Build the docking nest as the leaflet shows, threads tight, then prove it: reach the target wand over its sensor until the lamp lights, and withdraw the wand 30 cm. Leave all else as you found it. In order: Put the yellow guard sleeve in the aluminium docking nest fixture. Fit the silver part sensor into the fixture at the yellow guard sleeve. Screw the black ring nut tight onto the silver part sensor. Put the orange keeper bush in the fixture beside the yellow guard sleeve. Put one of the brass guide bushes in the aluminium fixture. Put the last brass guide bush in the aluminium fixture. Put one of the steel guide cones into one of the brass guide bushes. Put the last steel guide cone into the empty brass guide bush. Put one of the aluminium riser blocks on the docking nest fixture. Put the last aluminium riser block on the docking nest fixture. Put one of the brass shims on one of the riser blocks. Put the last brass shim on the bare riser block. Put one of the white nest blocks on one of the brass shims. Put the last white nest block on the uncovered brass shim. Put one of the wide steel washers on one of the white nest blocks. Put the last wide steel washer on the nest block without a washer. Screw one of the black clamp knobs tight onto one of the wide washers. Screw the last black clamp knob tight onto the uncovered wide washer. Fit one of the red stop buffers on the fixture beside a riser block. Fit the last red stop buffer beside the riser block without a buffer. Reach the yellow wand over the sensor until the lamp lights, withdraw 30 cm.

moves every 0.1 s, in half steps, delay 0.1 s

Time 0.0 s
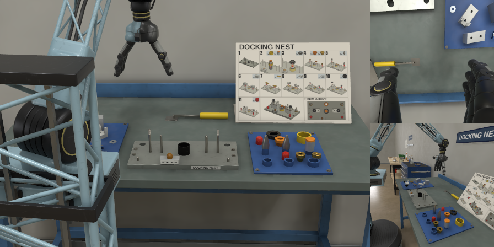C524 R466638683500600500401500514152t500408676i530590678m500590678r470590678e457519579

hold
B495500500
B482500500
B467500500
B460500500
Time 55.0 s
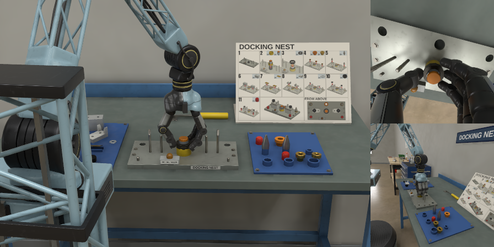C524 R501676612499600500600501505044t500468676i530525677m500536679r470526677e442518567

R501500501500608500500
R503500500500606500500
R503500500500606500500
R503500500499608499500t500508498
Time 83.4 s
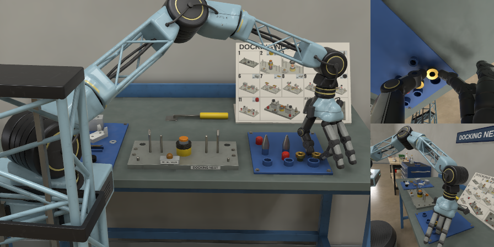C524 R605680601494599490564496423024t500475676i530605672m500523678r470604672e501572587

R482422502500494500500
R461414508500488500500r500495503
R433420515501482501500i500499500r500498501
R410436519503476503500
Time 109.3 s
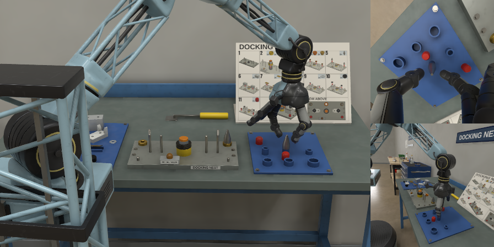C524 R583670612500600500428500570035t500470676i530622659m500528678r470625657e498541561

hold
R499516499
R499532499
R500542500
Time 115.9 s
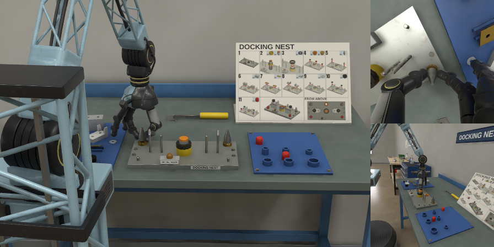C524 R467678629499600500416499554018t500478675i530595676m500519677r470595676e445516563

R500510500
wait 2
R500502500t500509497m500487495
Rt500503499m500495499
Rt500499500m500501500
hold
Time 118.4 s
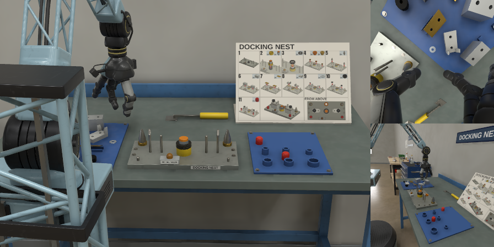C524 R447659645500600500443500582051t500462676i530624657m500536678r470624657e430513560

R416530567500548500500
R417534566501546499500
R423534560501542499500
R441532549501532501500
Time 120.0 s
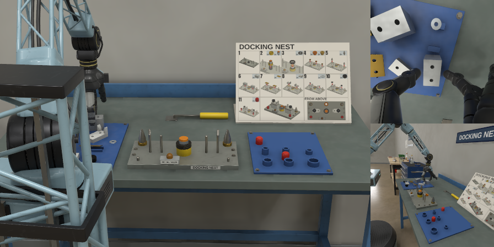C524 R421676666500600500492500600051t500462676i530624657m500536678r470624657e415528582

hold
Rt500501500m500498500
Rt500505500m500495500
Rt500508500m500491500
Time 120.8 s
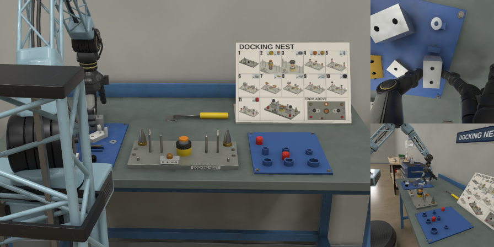C524 R420677666500600500492500600037t500468676i530624657m500528678r470624657e415528583

Rt500530488i500493506m500456478r500493506
Ri500492506r500492506
Rt500531487i500492506m500456478r500492506
Ri500492506r500492506
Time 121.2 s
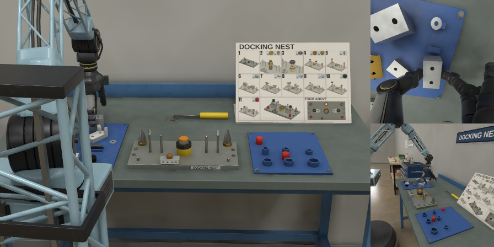C524 R420677666500600500492500600033t500470675i530617663m500526677r470617663e415528583

Rt500530488i500492505r500492505
Ri500492505r500492505
hold
Ri500493504r500493504
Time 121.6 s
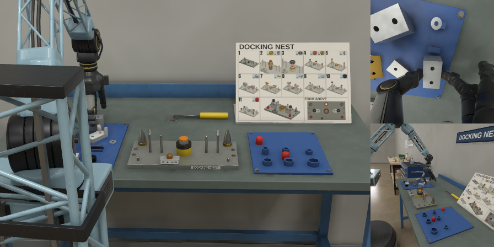C524 R420677666500600500492500600033t500470675i530607670m500526677r470607670e415528583

hold
R500496500
Ri500496502r500497502
hold
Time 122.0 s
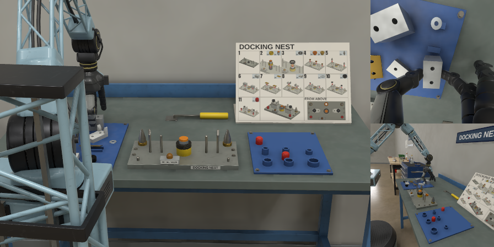C524 R420677666500600500492500600033t500470675i530601674m500526677r470601674e415528583

hold
R501478499i500498501r500500499
R507456495
R529432486501502499500
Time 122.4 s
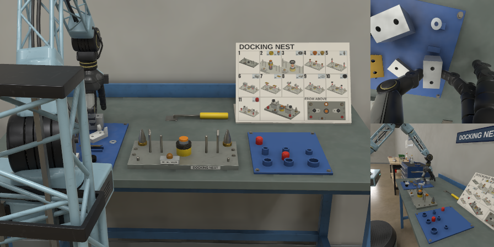C524 R421673666500600500492500600033t500470675i530598675m500526677r470599675e415526581

R552424474i500499500r500497501
R574428462500504500500
R587442454
R595456451i500498501r500497501
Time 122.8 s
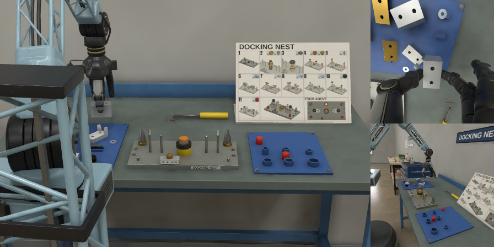C524 R432661661500600501494499600033t500470675i530596676m500526677r470597675e419520572

R599466449500502500500
R600470447500504500500
R602476446
R602480446497504500500
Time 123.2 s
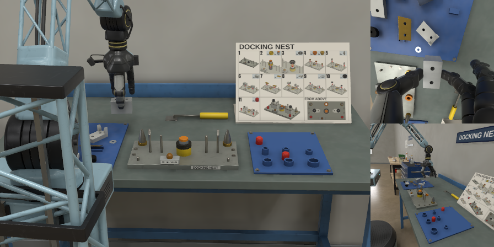C524 R451654650500600501495499600033t500470675i530595677m500526677r470594676e427514563

R602482449499504499500
R600484447499504499500
R602486446500504500500e526492477
R603488444
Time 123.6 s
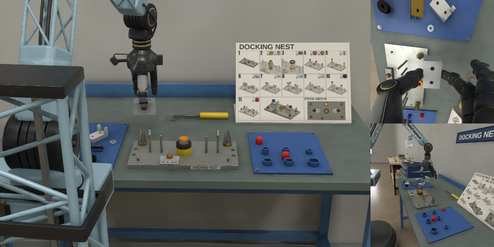C524 R472651640500600501498499600033t500470675i530594677m500526677r470594676e434511557

R602492446500504500500
R602494446
R602496446499504499500
R602496446
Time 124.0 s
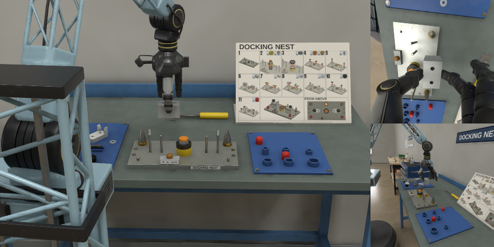C524 R492650629500600501500499600033t500470675i530594677m500526677r470594676e440510553

R602498446499504499500
R598500450
R589502454500502500500
R576504460501502499500
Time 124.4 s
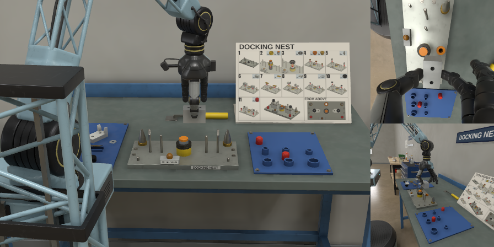C524 R512650618500600501502499600033t500470675i530594677m500527677r470594676e448511552

R560504468
R540510479
R523514489499502499500
hold
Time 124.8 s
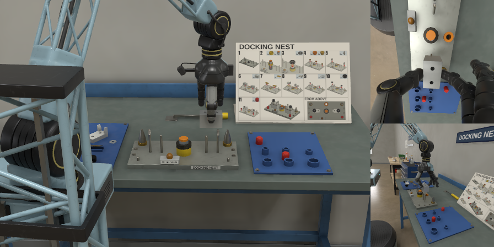C524 R524653612500600501503499600033t500470675i530594677m500526677r470594676e454513553

R501502499
hold
hold
hold
hold
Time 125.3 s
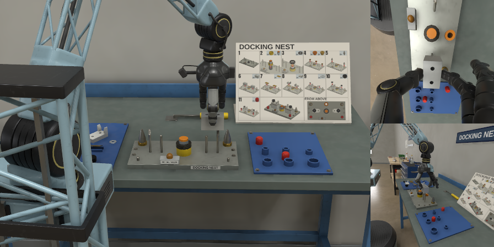C524 R524653612500600501504499600033t500470675i530594677m500526677r470594676e454513553

R499500499
R499502499
R499506499
R500508500
R500510500
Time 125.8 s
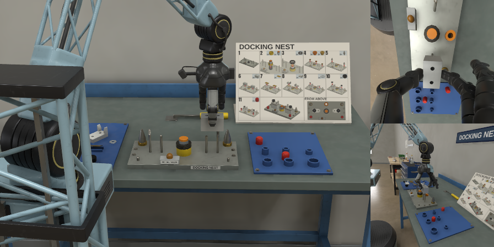C524 R524655612500600501504499600033t500470675i530594677m500526677r470594676e454513553

R500510500
R500510500
R500510500
R500510500
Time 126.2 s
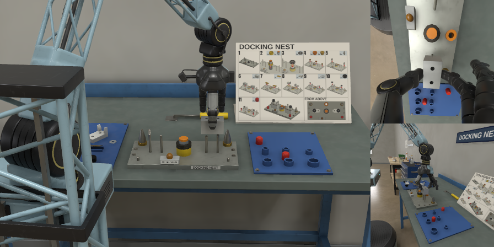C524 R524657612500600501504499600033t500470675i530594677m500527677r470594676e455514555

R499510499
R499510499
R500508500
R500508500
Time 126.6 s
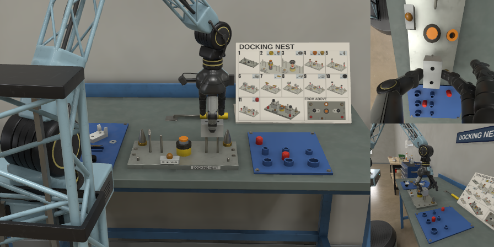C524 R524660612500600500504499600033t500470675i530594677m500527677r470594676e456515556

R500508500
R500510500
R500510500
R500510500
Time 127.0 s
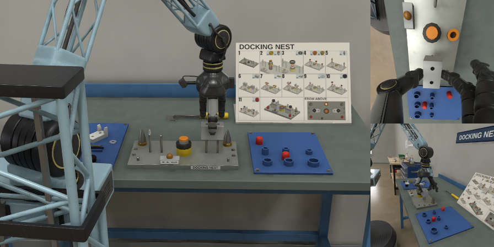C524 R524662612500600501504499600033t500470675i530594677m500527677r470594676e457516557

R500510500
R500510500
R500510500
R499508499
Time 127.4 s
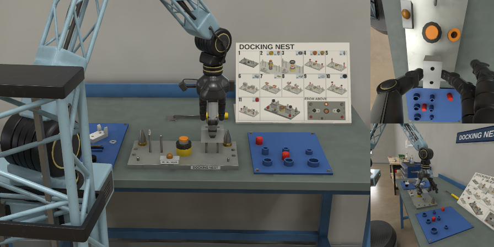C524 R524664612500600501504499600033t500470675i530594677m500527677r470594676e458517558

R499508499
R499508499
R500510500
R500510500
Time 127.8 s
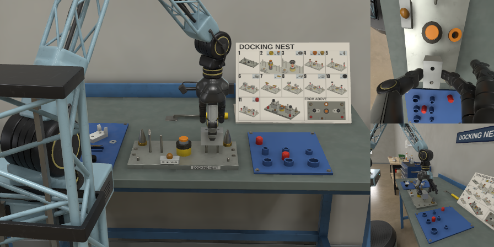C524 R524666612500600501504499600033t500470675i530594677m500527677r470594676e459517559

R500510500
R500510500
R500510500
R500510500
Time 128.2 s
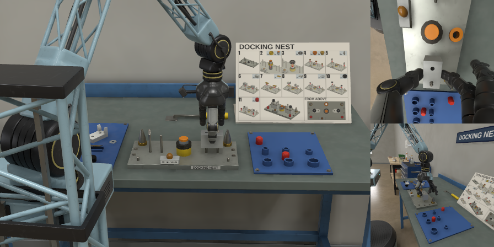C524 R524669612500600501504499600033t500470675i530594677m500526677r470594676e460519561

R499510499
R499510499
R500508500
R500508500
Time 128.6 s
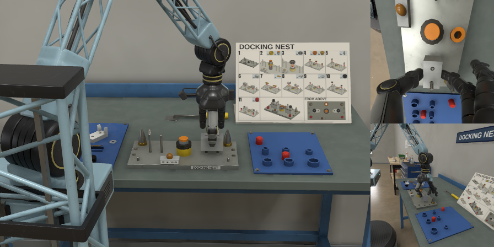C524 R524671612500600500504499600033t500470675i530594677m500527677r470594676e460519562

R500508500
R500510500
R500510500
R500510500
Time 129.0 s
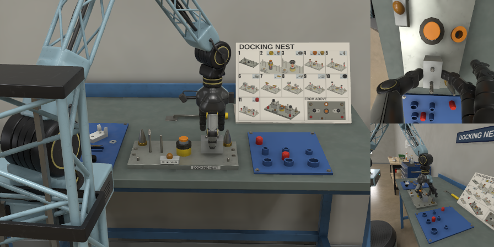C524 R524674612500600501504499600033t500470675i530594677m500526677r470594676e461520563

R499508499
hold
hold
R500500500t500523492m500466486
Rt500508498m500488497
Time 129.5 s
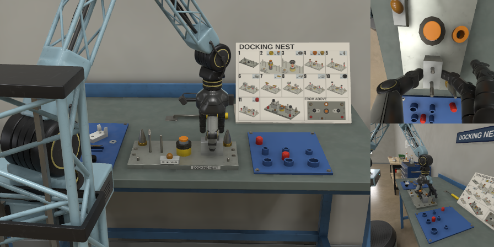C524 R524675612500600501504499600034t500470675i530594677m500527678r470594676e462521563

Rt500499500m500500501
Rm500501500
Rt500499500
Rm500500499
Rt500497500i500502499m500502500r500502499
Rt500493500i500511494m500507500r500512494
Rt500491500i500517491m500509500r500517491
Rt500495500i500519489m500506500r500521488
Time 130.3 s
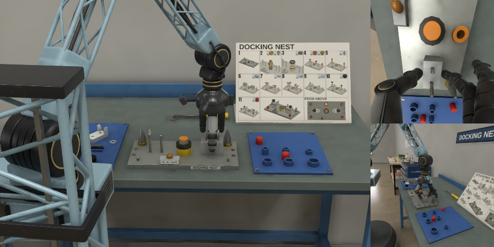C524 R524675612500600501504499600045t500464675i530600674m500533678r470600673e462521563

Ri500517488r500518488
Ri500512491r500513491
R500498500i500510492r500508493
R500482500r500505496
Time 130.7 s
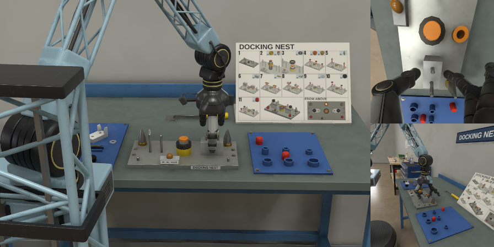C524 R524675612500600501504499600053t500461675i530620661m500537678r470621660e462521563

R497462500i500503497
R485436505500504500500e462474477
R468424509499508501500
R440426516499514501500i500503497
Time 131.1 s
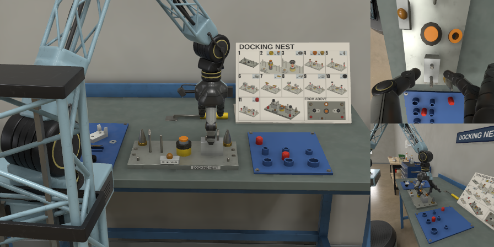C524 R521664613500600501506499600053t500461675i530621660m500537678r470625657e456516559

R418440520500520500500i500505496
R401460524500524500500
R394474526499526501500i500503497
R394486526499526501500
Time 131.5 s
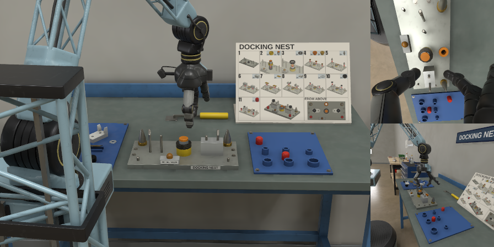C524 R505656617501600501520499598053t500461675i530625657m500537678r470625657e446511553

R393492527499526501500
R390498528500526500500
R390502528499526501500
R393506528499526501500
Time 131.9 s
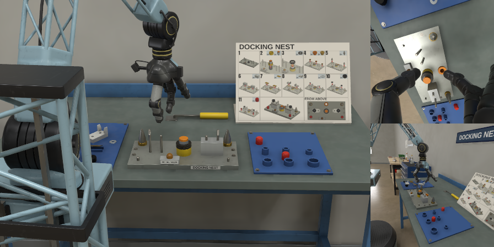C524 R484654622501600501538499593053t500461675i530625657m500537678r470625657e436509550

R393508528499526501500
R391510526501526501500
R391512526501526501500
R393514528501526501500
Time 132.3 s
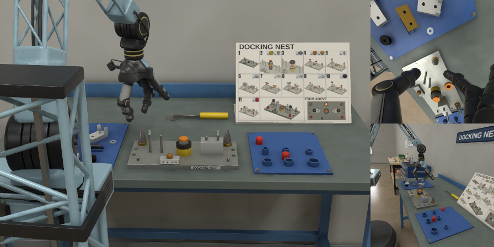C524 R462656628501600500554499584053t500461675i530625657m500537678r470625657e427508550

R393518527500526500500
R393518528500526500500
R394518526501526501500
R395520527500526503500
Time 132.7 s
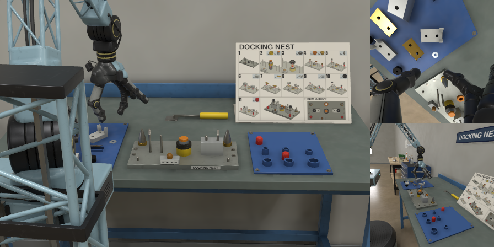C524 R437660634501600500571499571053t500461675i530625657m500537678r470625657e416510554

R395522527500526503500e445516523
R393524527501526501500e442518523
R392524525500526500500
R397524526500524500500
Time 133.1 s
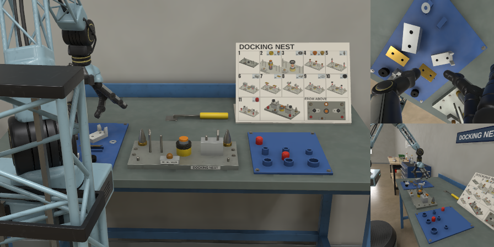C524 R418664639500600500581499558053t500461675i530625657m500537678r470625657e408512557

R404524524501522501500
R422520519501518501500
R444512512501514501500
R472508507
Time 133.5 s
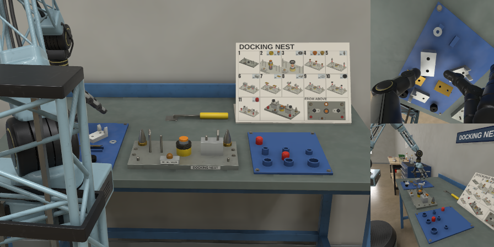C524 R401668643501600500589499545053t500461675i530625657m500537678r470625657e398517561

hold
hold
hold
hold
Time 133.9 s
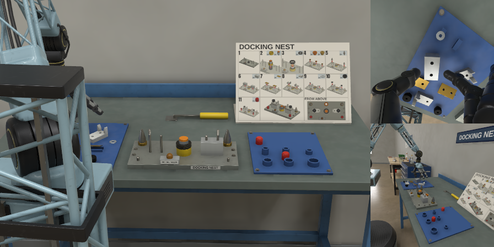C524 R399669644500600501590500544053t500461675i530625657m500537678r470625657e395518562

R500516500
R500532500
R501542499
R501536499
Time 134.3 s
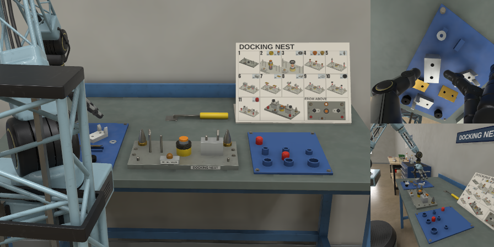C524 R398673644500600500590500544053t500461675i530625657m500537678r470625657e395519564

R501520499
hold
hold
Rt500501500m500499500
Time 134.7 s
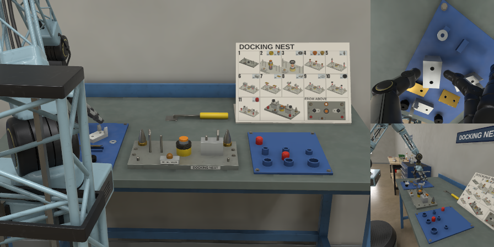C524 R398677644500600501590500544053t500461675i530625657m500537678r470625657e394521567

Rt500504500m500495500
Rt500508500m500492500
Rt500511500m500489500
Rt500511500m500490500
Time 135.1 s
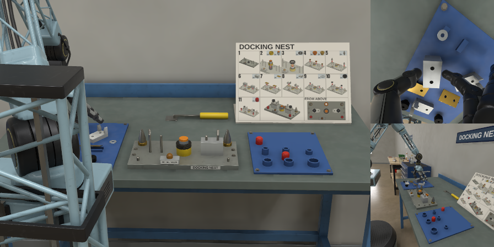C524 R398677644500600501590500544043t500465675i530625657m500532678r470625657e394521567

Rt500506499i500498502m500490498r500499501
Rt500516495i500493506m500474490r500496503
Rt500527489m500459480r500492506
Rt500529488i500492506m500457478r500492507
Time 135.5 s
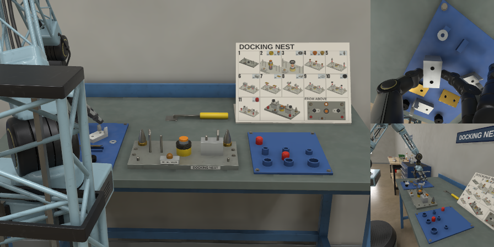C524 R398677644500600501590500544034t500470676i530621660m500527678r470622660e394521567

Rt500531487i500492506m500455477r500492506
Ri500492506r500492506
Ri500492505r500492506
Ri500492505r500492505
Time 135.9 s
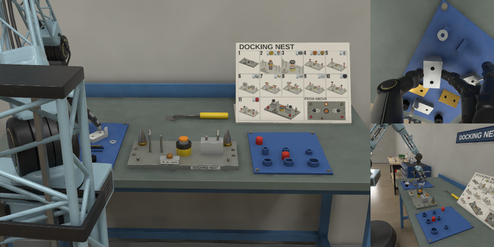C524 R398677644500600501590500544033t500471675i530612667m500527677r470612667e394521567

Ri500492505r500492505
R501488499i500492505r500495503
R504470498499502501500i500492505r500495503
R519446493500514500500i500493504r500496502
